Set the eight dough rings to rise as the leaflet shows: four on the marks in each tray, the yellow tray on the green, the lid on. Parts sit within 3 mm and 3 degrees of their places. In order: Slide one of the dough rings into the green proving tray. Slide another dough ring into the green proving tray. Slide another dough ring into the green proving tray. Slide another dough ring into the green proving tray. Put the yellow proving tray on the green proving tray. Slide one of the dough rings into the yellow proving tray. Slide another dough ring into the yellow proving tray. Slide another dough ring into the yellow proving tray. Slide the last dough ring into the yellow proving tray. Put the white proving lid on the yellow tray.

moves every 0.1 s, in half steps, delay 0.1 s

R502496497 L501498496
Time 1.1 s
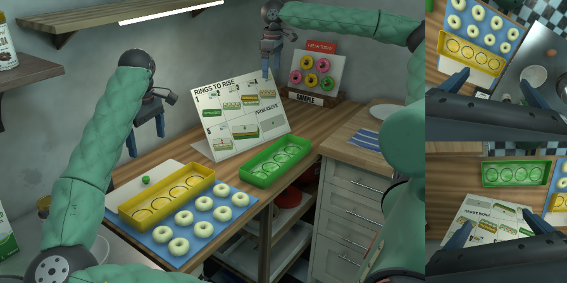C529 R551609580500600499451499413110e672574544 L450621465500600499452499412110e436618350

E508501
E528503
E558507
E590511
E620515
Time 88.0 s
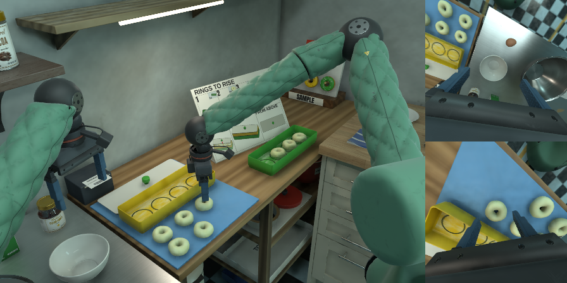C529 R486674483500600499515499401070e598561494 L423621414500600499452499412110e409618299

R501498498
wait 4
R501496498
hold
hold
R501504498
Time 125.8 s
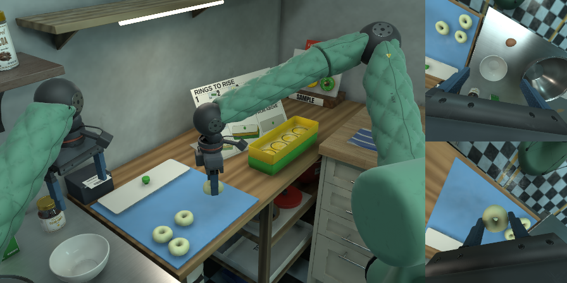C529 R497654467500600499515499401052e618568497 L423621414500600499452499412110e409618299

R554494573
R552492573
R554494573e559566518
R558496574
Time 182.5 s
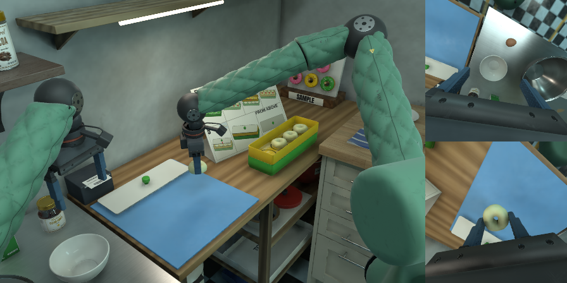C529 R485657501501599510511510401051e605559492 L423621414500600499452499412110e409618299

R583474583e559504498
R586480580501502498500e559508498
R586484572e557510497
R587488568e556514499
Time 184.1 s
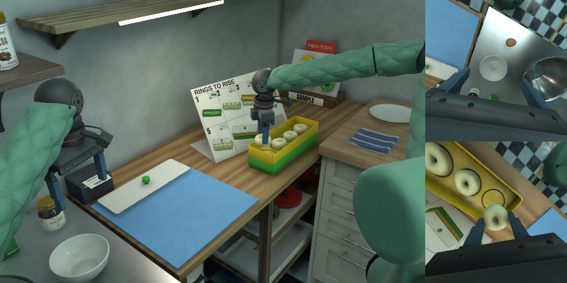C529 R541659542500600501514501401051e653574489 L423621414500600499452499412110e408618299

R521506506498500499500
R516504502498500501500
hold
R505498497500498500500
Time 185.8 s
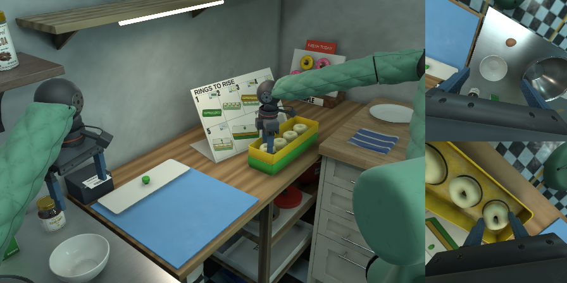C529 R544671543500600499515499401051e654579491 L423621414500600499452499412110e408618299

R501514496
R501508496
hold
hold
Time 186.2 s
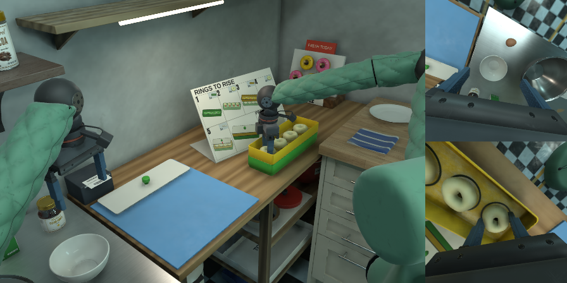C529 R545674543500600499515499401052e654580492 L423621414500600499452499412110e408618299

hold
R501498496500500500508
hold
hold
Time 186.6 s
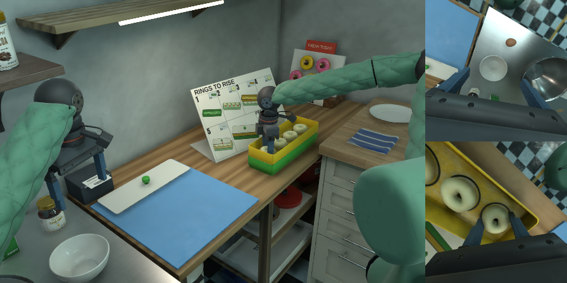C529 R545675543500600499515499401060e654580492 L423621414500600499452499412110e408618299

hold
R501494496500500500508
hold
hold
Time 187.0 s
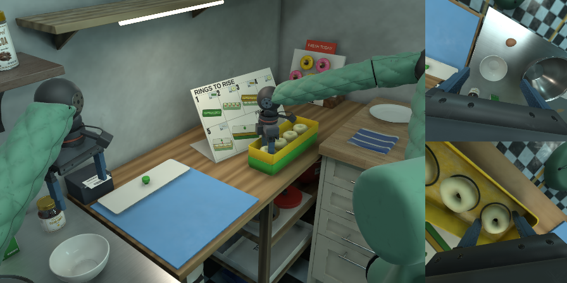C529 R545674543500600499515499401068e654580492 L423621414500600499452499412110e408618299

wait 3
R502492499
R502486499
R501478498
R501470496
R501462496
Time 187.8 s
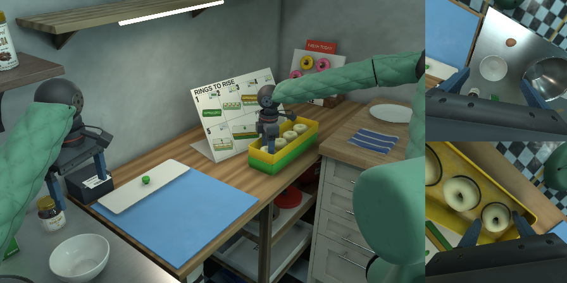C529 R545672543500600499515499401068e655579491 L423621414500600499452499412110e408618299

R504454495e492488498
R502444494e491484495
R496440491e488484497
R479448478e481488503
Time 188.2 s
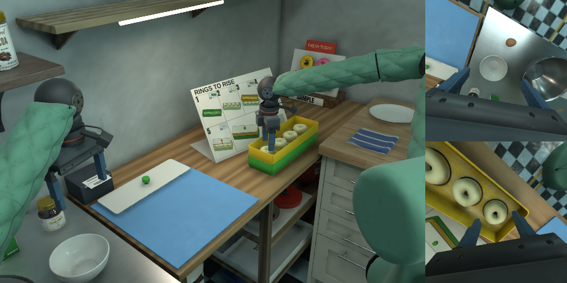C529 R545662543500600499515499401068e655575488 L423621414500600499452499412110e408618299

R463462461e466486509
R450476449e457486513
R444482441500502500500e453484514
R440488440500504500500e444482514
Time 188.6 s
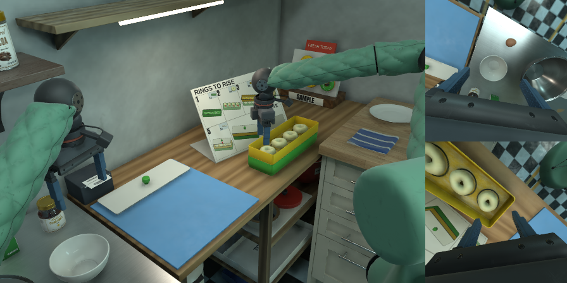C529 R538656536500600499515499401068e652572488 L423621414500600499452499412110e408618299

R433492442499506502500e434478515
R426496444499508502500
R420500445500512500497
R417504448500516500500
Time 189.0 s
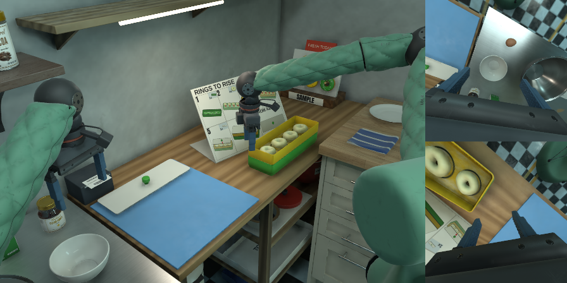C529 R524655525500600499511499401068e641566489 L423621414500600499452499412110e408618299

R414506451499518502500e395466506
R410502457499520502500
R405500459501522502497
R404500463501522502500
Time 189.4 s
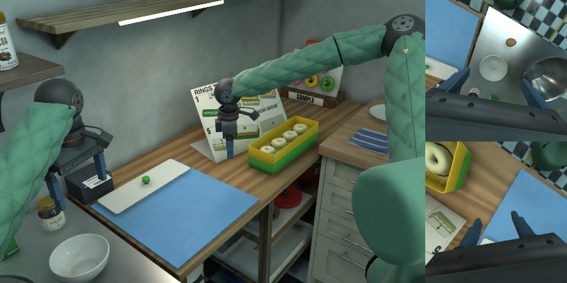C529 R504657514501600499497499400062e617557489 L422621414500600499452499412110e408618299

R405504469499524502497e392506516
R403506477499526502500e400532530
R405508484499528502500e403544535
R406506488499528502500e402544531
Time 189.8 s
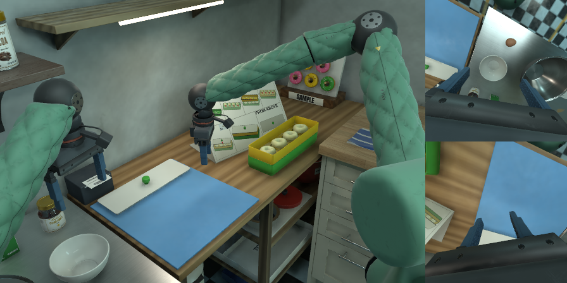C529 R484658509500600499480499402059e599559492 L422621414500600499452499412110e409618299

R403506490500528500495e401548529
R406506495502526501500e403554527
R408506502501526502500e403548519
R416506512499526502500e410550517
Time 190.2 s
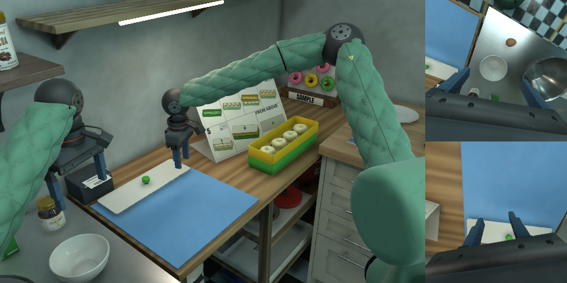C529 R466660507501600499463500407054e586565496 L422621414500600499452499412110e409618299

R420506517499524502497e410546510
R430508520501522502500e413534501
R434510519502522501500
R440512514502520501500
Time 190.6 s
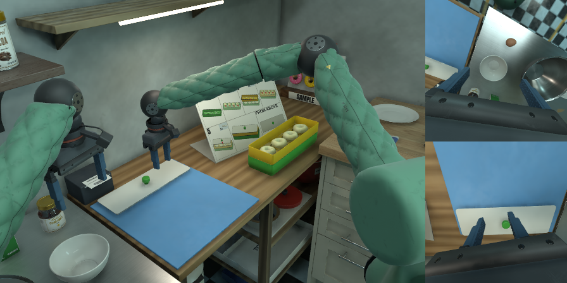C529 R448663512500600499446499416051e567572497 L422621414500600499452499412110e409618299

R445516512502516501500
R456520509501514502500
R465526507499512502500
R480524505500508500500
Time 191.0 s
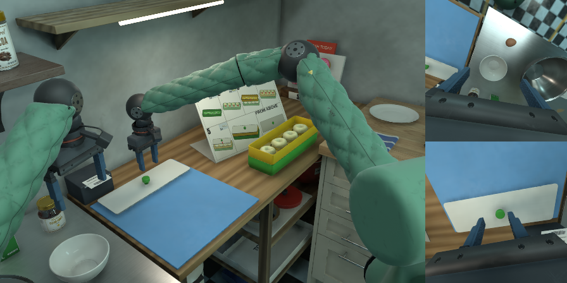C529 R437667514500600499436499423051e557575495 L422621414500600499452499412110e409618299

R489522503500504500500
R494514498
R499510498
R499502496502500501500
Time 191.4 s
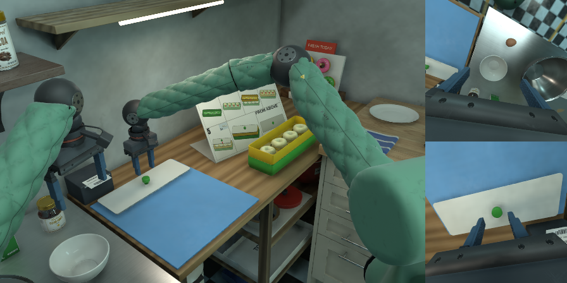C529 R434672515500600499434499425051e554577495 L423621414500600499452499412110e409618299

hold
hold
R502496499
hold
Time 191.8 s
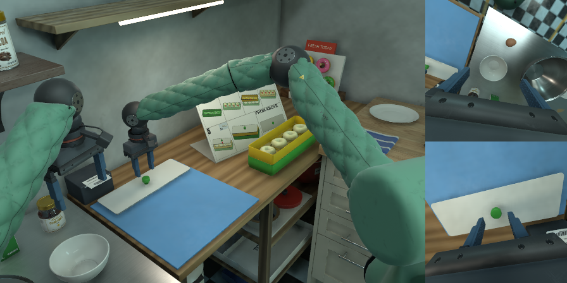C529 R434673515500600499434499425051e554577495 L422621414500600499452499412110e409618299

hold
hold
hold
R502496499
hold
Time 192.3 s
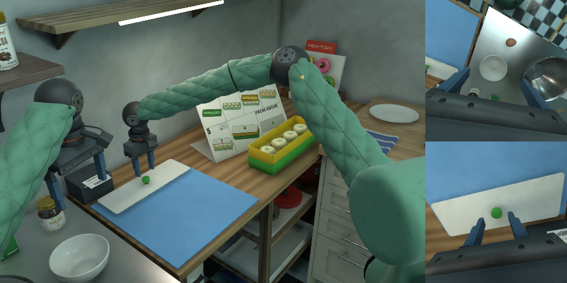C529 R434673515500600499434499425051e554577495 L422621414500600499452499412110e409618299

hold
hold
R501502496
R501510496
R501520498
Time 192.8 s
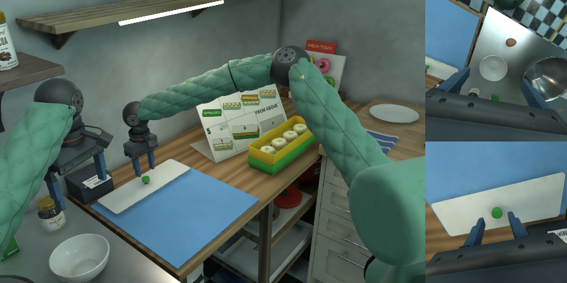C529 R434674515500600499434499425051e554578495 L423621414500600499452499412110e409618299

R501526498
R499530496
R499530496
R499524496
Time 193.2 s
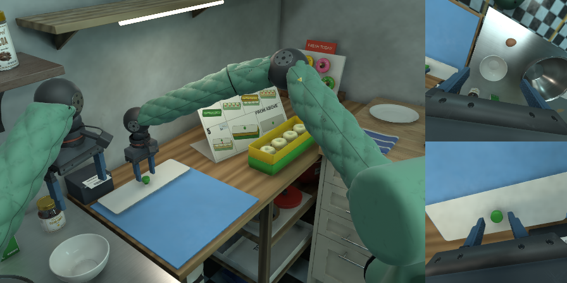C529 R434680515500600499434499425051e552581496 L422621414500600499452499412110e409618299

R501514498
R501504496
hold
hold
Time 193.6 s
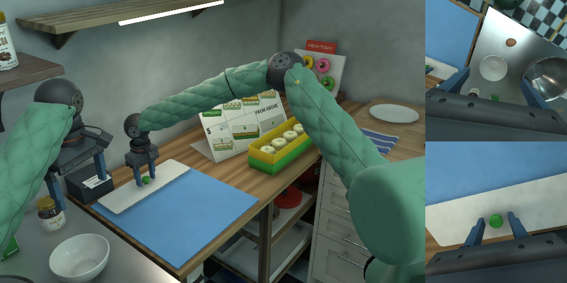C529 R434683515500600499434499425051e551582496 L422621414500600499452499412110e409618299

R501496498500500500486
hold
hold
hold
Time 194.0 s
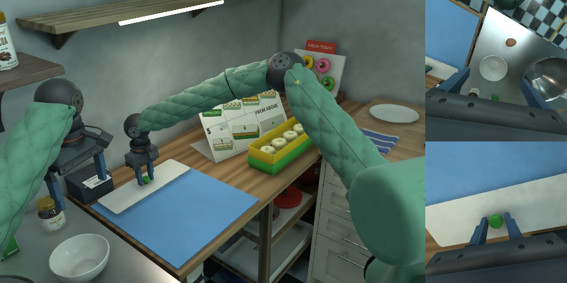C529 R434683515500600499434499425037e551582496 L422621414500600499452499412110e409618299

R503496497500502500464
hold
hold
R501496498
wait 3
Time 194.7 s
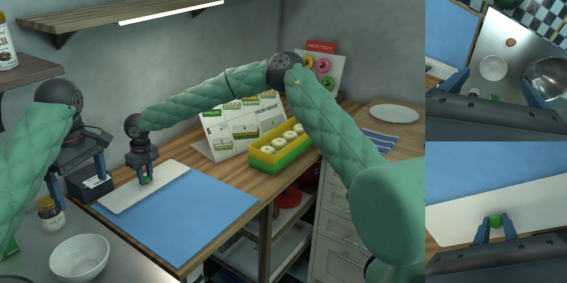C529 R434683515500600499433499425027e551582496 L423621414500600499452499412110e409618299

hold
R501490498
R503484497
R507472496
R515464492
R522456487
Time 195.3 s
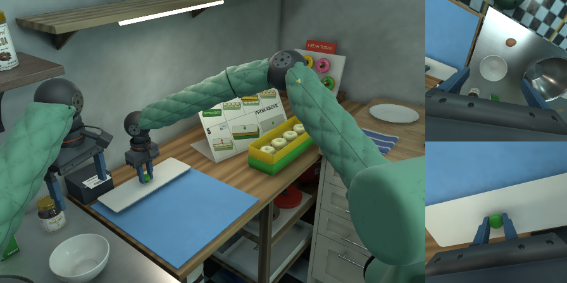C529 R435679515500600499433499425027e554580496 L422621414500600499452499412110e409618299

R531458484
R545456481
R556458478
R563460474
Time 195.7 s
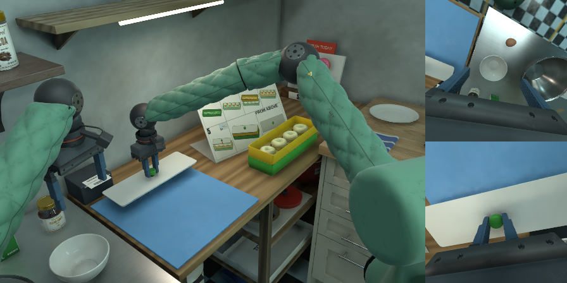C529 R443671511499600499434499425027e563574497 L423621414500600499452499412110e409618299

R568464471
R571470470
R571472470
R575476469
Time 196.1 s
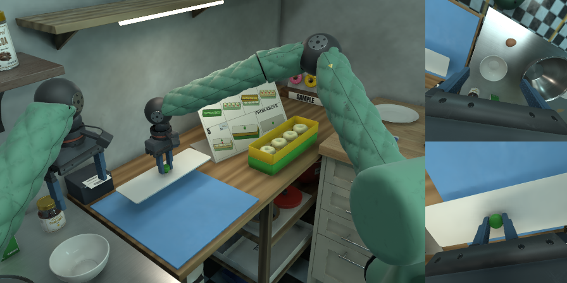C529 R458666505499600499434499425027e578570498 L423621414500600499452499412110e409618299

R574478471
R572480472
R565482474
R559486475
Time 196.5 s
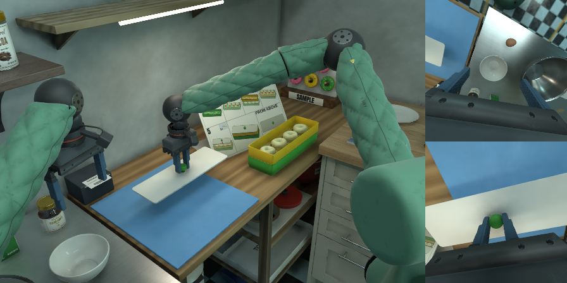C529 R471663501499600499433499425027e590569499 L423621414500600499452499412110e409618299

R552486477
R545488479
R538490483
R528492487
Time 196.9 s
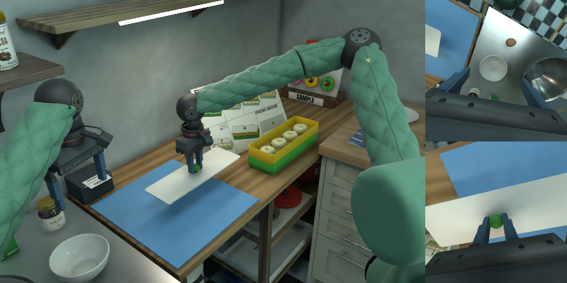C529 R482661497500600499433499425027e603569499 L423621414500600499452499412110e408618299

R519492491
hold
R503496497
hold
